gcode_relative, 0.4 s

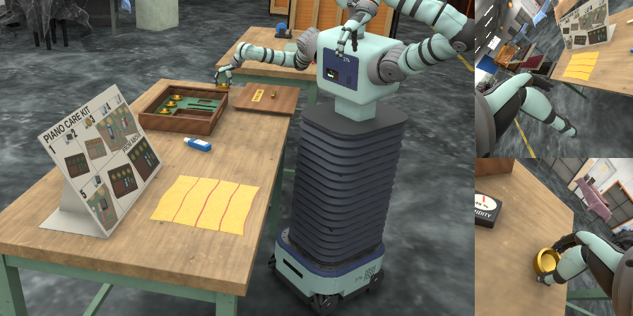R 237 -621 18, 8 6 -99, 58 -82 0, 49, tips 13 7 105, 18 69 105, 3 69 105. L 379 267 403, 1 -1 -100, -97 -26 -1, 81, tips 13 10 103, 18 -89 104, 3 -90 105. Base. Camera 1431 1215 725, -52 -73 -45, -83 56 4

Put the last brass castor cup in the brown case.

T1 G91 G1 X0.2 Y0.7 Z26.7 A0.0 B0.0 C0.0 S34.1
